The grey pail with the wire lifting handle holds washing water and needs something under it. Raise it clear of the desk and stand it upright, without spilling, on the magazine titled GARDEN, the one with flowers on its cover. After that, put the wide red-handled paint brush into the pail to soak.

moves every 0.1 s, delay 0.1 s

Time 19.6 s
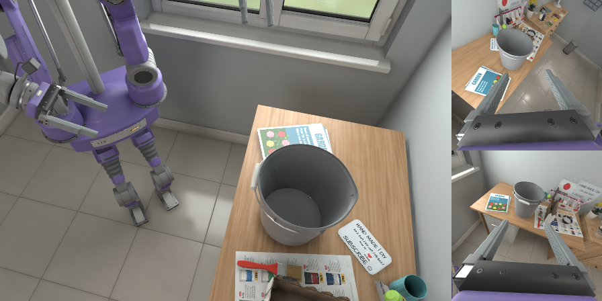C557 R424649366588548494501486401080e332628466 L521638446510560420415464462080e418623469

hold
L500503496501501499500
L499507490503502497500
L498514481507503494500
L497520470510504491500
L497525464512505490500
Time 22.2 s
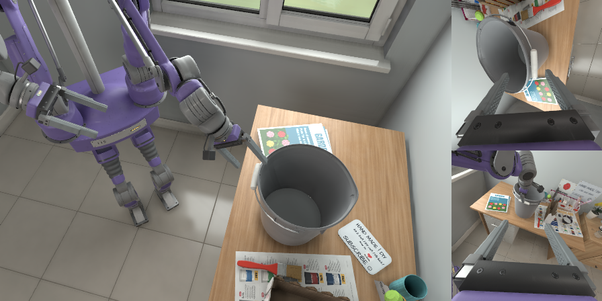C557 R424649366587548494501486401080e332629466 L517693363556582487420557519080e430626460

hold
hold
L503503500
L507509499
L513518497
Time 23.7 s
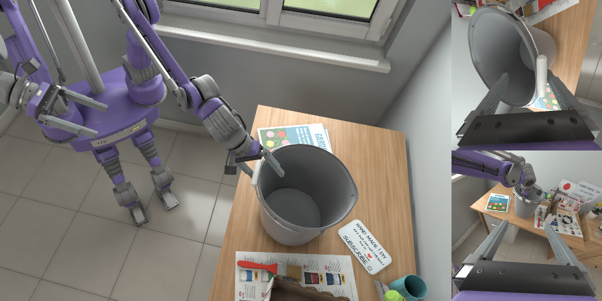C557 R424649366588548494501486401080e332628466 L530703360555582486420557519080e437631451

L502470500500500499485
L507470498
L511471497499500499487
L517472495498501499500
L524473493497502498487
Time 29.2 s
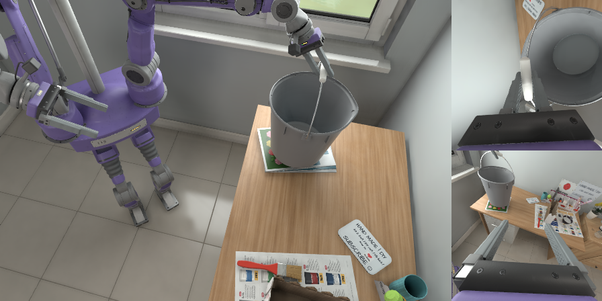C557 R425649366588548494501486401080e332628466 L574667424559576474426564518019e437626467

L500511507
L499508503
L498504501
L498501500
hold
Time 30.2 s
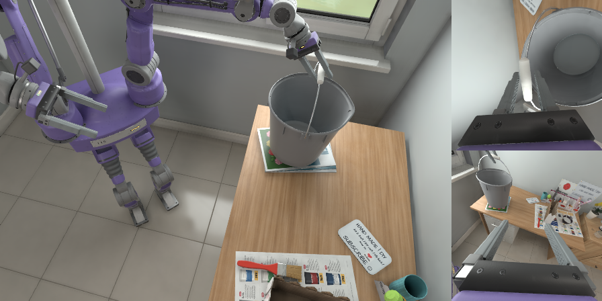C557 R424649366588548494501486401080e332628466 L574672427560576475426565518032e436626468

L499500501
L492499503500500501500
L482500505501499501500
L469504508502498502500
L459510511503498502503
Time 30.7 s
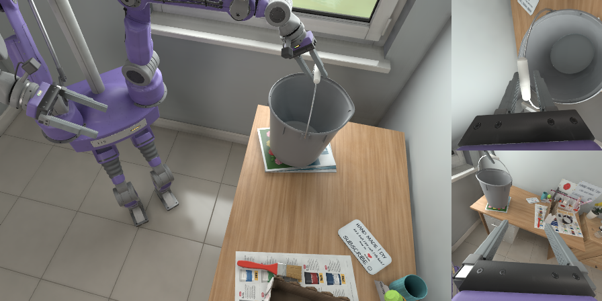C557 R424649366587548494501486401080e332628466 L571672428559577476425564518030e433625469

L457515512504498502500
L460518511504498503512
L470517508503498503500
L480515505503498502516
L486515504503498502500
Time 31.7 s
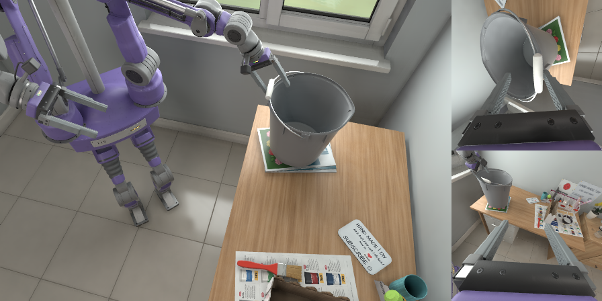C557 R424649366588548494501486401080e332628466 L541693436556582486421558519070e409623476

L498527500
L499520500
L500511500
L500503500
hold
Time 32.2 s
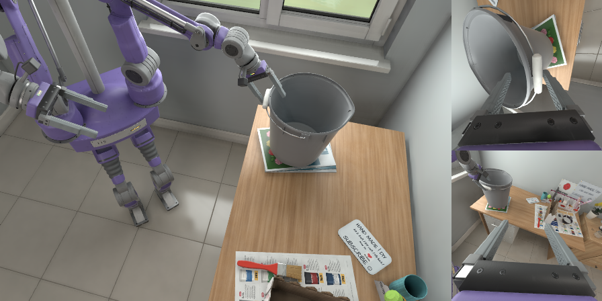C557 R424649366588548494501486401080e332628466 L540704436556582486421558519070e411623476

hold
hold
hold
hold
L501500500
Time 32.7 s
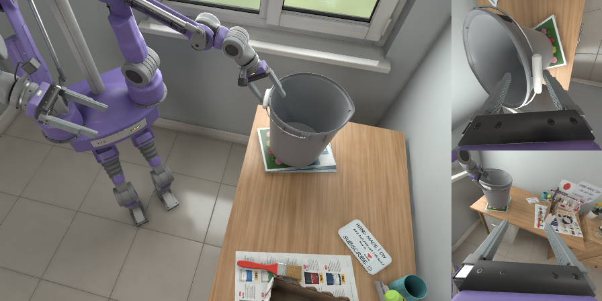C557 R424649366588548494501486401080e332628466 L540704436556582486420557519070e411623476

hold
hold
hold
L494494501
L486487503
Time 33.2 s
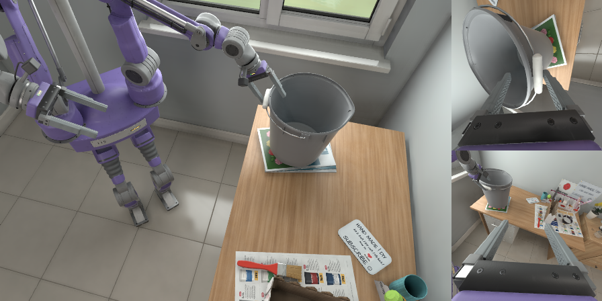C557 R424649366588548494501486401080e332628466 L540704436556582486420557519070e411623475

L477479505
L472475505
L476481499502502500500
L483492489504504499497
L487505472506508499500
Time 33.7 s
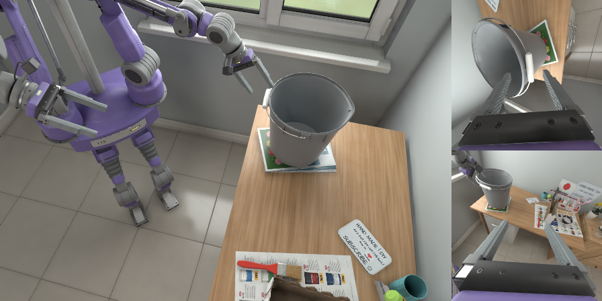C557 R424649366588548494501486401080e332628466 L528693437556582487421557522070e398625481

L489514458507511499500
L490519452509513498500
L491521450509514498497
L492522450509514499500
L492522451509513499500
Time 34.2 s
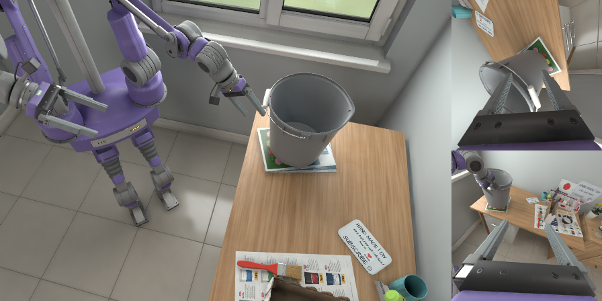C557 R424649366588548494501485401080e332629466 L522702413555582487431554548064e407623483

L492523451509513499500
L493523451509514499500
L493524451510514498500
L493524451510514498497
L493523451509514499500
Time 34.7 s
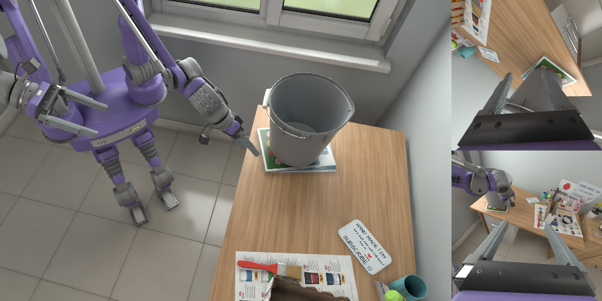C557 R424649366587548494501485401080e332629466 L519715386555583489448545573064e424624470

L493524451509513499500
L493524451509513499500
L493524451509514498500
L492524452510514498500
L492524452510514499500
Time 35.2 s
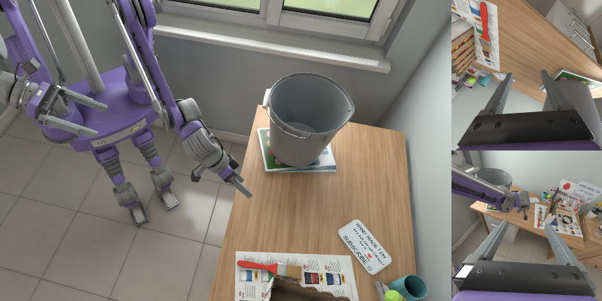C557 R424649366587548494501485401080e332629466 L515729359555583490471531591061e436631449

L492524451509514499500
L492524451509514498500
L492524452510514498500
L491523452509514499500
L491522452509513499500
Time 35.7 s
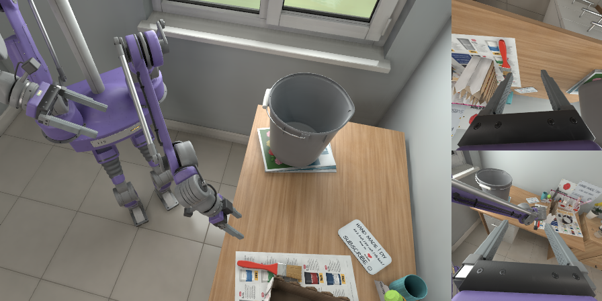C557 R424649366587548494501485401080e332629466 L510742332555583491497512599061e441647427

L492521456509512498500
L494517466506510498500
L496511479503507499500
L498504490
L499501497500501500500
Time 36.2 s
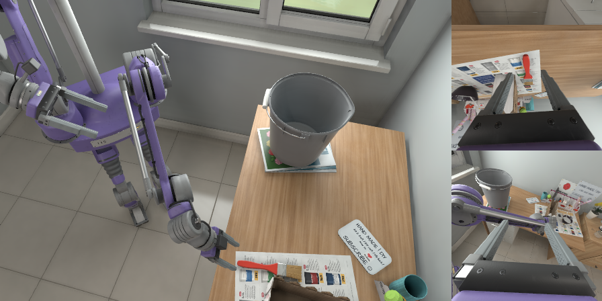C557 R424649366587548494501486401080e332629466 L507751313555583491515500599061e442665412

hold
hold
L504505500500500500495
L509513500500500500485
L515522499
L518528498500501500480
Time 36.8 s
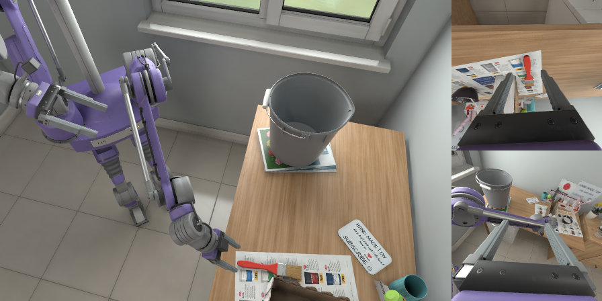C557 R424649366588548494501486401080e332628466 L508753313555583491515500599061e443667411

L516526498
L513520498500500500496
L509514498
L507510499
L504506500
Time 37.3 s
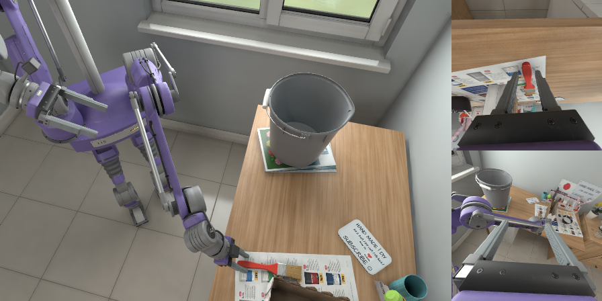C557 R424649366588548494501486401080e332629466 L516765312555583491516500599036e447677408

hold
L500500500500500500490
L500500500500500500490
L500501500500500500490
L500501500500500500490
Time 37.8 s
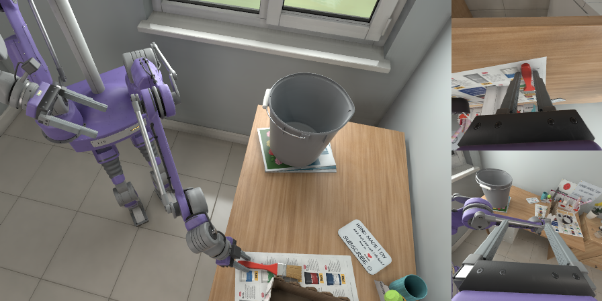C557 R424649366588548494501486401080e332628466 L518767312555583491516500599026e448678407

L500500500500500500490
L500500500500500500490
L500501500500500500490
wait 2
L501492500
L501481501
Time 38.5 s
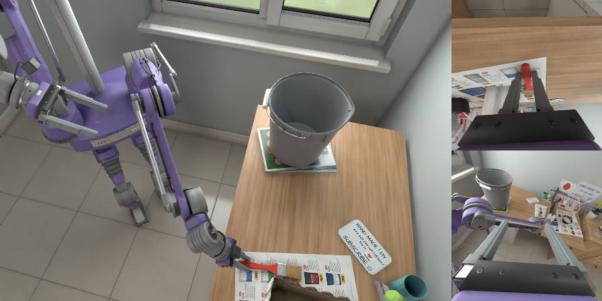C557 R424649366588548494501486401080e332628466 L518767312556583491516500599021e448678407

L503468505
L505460510
L505466511
L504478508
L502489503
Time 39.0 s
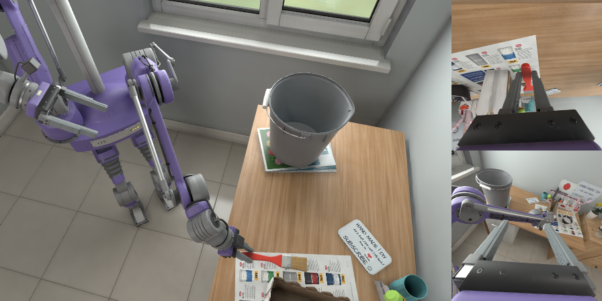C557 R424649366588548494501486401080e332628466 L519751315555583491516500599021e447668412

hold
hold
hold
L502493503498498501500
L504484507496495502500
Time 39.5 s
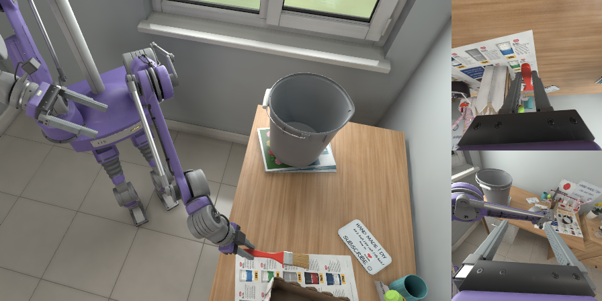C557 R424649366588548494501486401080e332628466 L520748316555583491516500599021e447666413

L507471512494491503500
L510460516491487504500
L511455519490486504500
L512454520490486504500
L513454521489485504500
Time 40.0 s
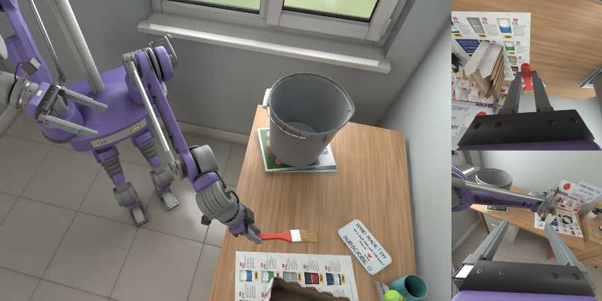C557 R424649366588548494501486401080e332628466 L525729324551585490494515599021e447656421

L513454521489485504500
L514454522490485505500
L514454523490485505500
L515456524489486504500
L516457525489485504500
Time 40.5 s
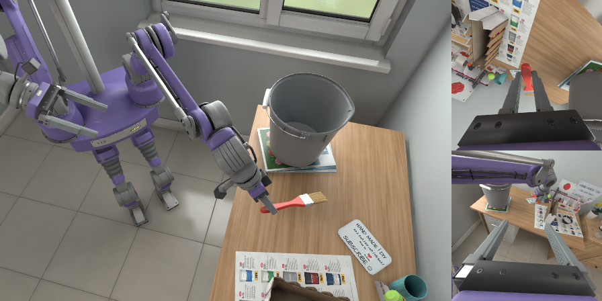C557 R424649366588548494501486401080e332628466 L532703337547587486465533588021e448645432

L517458527489485504500
L517459527490486504500
L518461529490486504500
L520464530489485504500
L521467532489485505500
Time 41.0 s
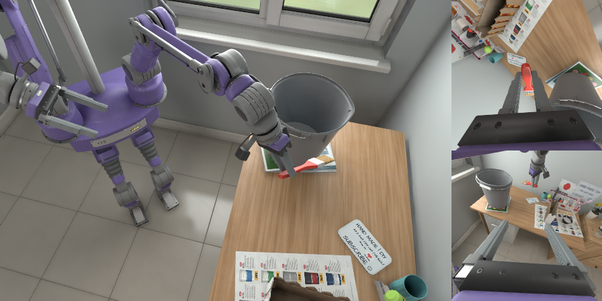C557 R424649366588548494501486401080e332628466 L542681352544588481439544566021e448639441

L521471533490485505500
L522475534490485504500
L523479535490485504500
L523485535489485504500
L524491535489486504500
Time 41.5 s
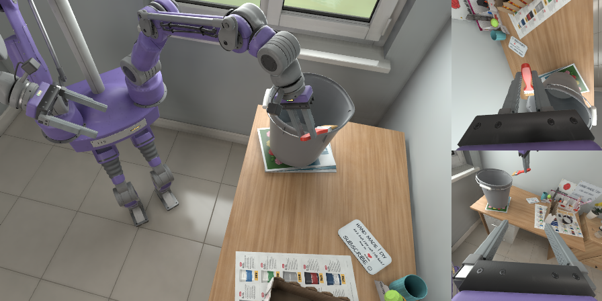C557 R424649366588548494501486401080e332628466 L554666371542588476420548536021e451637448

L524496536490486504500
L524501535490485505500
L523507533490485505500
L523511532490485504500
L522515531490485504500
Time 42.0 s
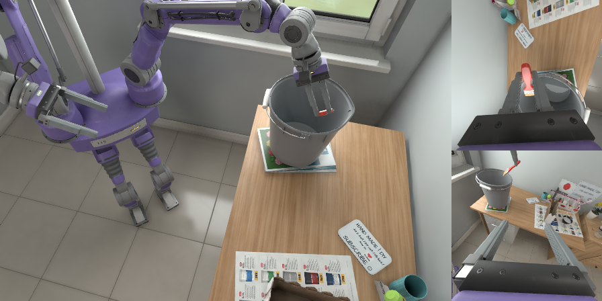C557 R424649366588548494501486401080e332628466 L567667390542586470410544502021e452634456

L521519529490485505500
L520523526490485505500
L519526524490485505500
L517529522490485505500
L516530519490485505500
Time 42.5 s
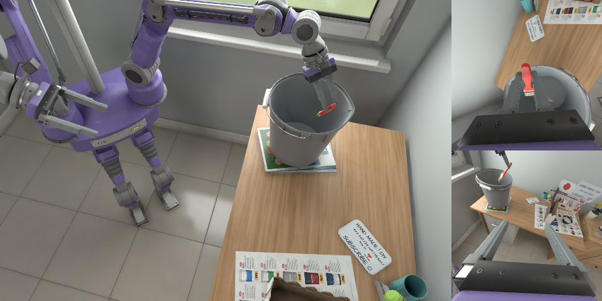C557 R424649366588548494501486401080e332628466 L577678403543583465411534471021e453633461

L515532516490486504500
L514534514490485504500
L513535512490485505500
L512536509490485505500
L510538506490485505500
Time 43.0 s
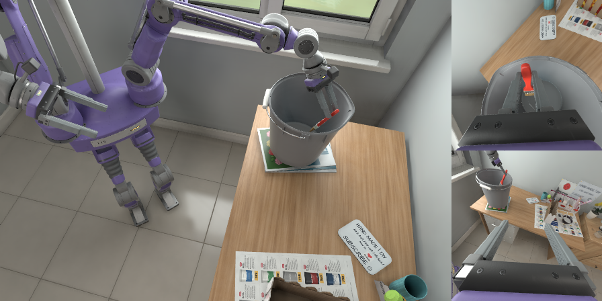C557 R424649366588548494501486401080e332628466 L585696412547580461421518441021e456634463

L508537503490486505500
L506532501492489504500
L505526500495492503500
L503522499497495501500
L502519498
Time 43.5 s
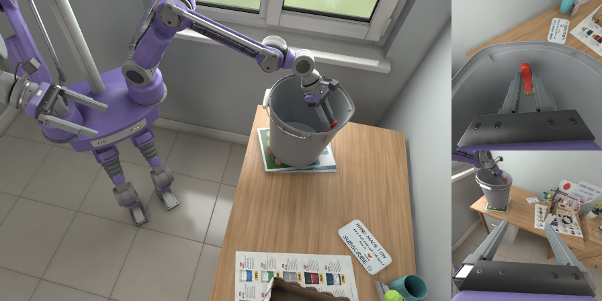C557 R424649366588548494501486401080e332628466 L590716414550577460437500422021e461637462

L501515498
L501512499
L500507500
L500502500
hold
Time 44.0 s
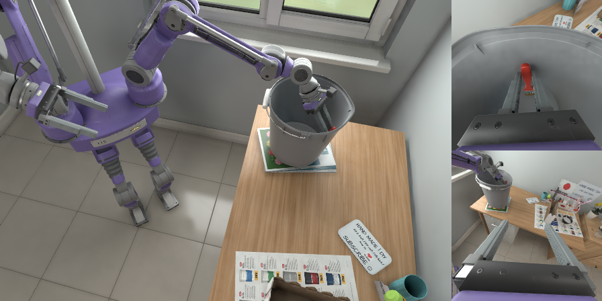C557 R424649366588548494501486401080e332628466 L590722413551576460438500422021e464639461

hold
L500501500500500501517
hold
hold
hold
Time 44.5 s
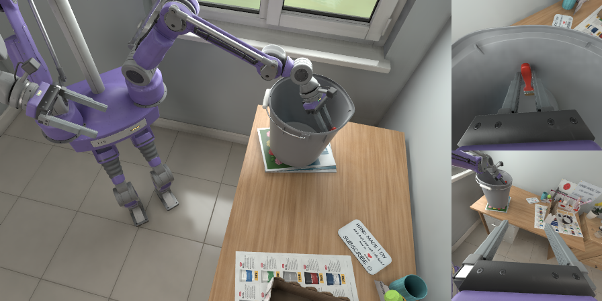C557 R424649366588548494501486401080e332628466 L590722413550577460437500422030e464639461

hold
hold
L499498500
L497494503
L493488506
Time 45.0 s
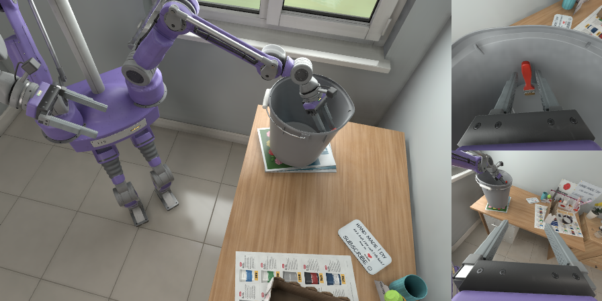C557 R424649366588548494501486401080e332628466 L590722413550577460438500422038e464639461

L486479511
L480470516500500500503
L478465518
L479463517500500500513
L480462516
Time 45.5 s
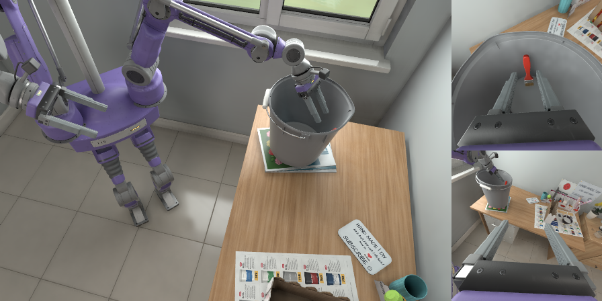C557 R424649366588548494501486401080e332628466 L580707421550577460438500422048e453632465

L481460516500501500513
L481457515
L482457515500500500511
L483458515
L484461513500500500504
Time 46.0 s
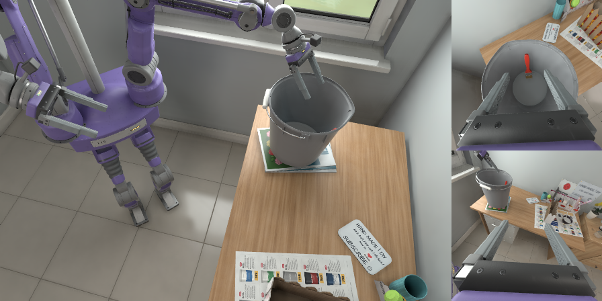C557 R424649366588548494501486401080e332628466 L571686429550577460437500422075e437626469

L488472510
L492483506
L497492503
hold
hold
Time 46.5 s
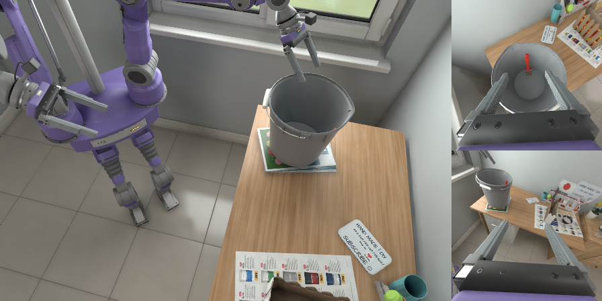C557 R424649366588548494501486401080e332628466 L565673433550577460437500422079e431624470

hold
hold
hold
hold
hold
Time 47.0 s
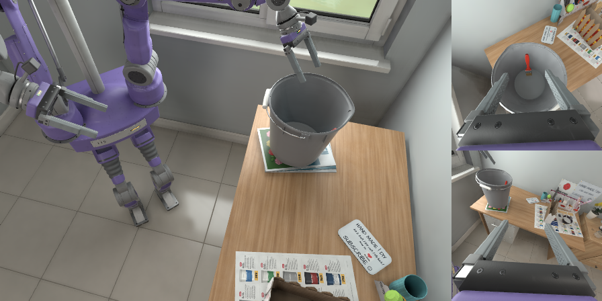C557 R424649366588548494501486401080e332628466 L565673433550577460437500422079e431624470

hold
hold
hold
hold
hold
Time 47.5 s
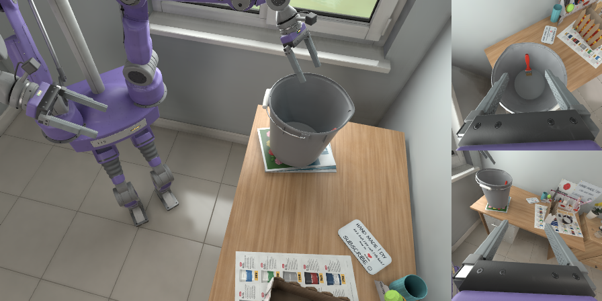C557 R424649366588548494501486401080e332628466 L565673433550577460437500422079e431624470

done
